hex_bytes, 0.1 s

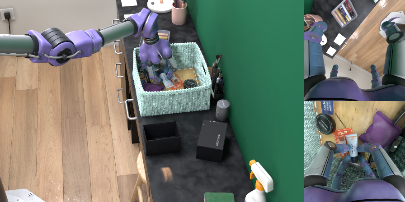R 40 1334 1581, 23 97 0, -87 21 44, 36, tips 0 -28 178, 22 1 178, 1 27 178, -29 -1 179. L -120 1029 1853, 0 100 0, 6 0 -100, 195, tips 0 110 179, 110 0 179, 0 -110 179, -110 0 179. Camera 1367, 0 68 73, 100 0 0

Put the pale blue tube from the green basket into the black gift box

800800800800800800E4D8008008008008008008008008007FA80F7F8800800800800800800000800800800800800800800800800800800800
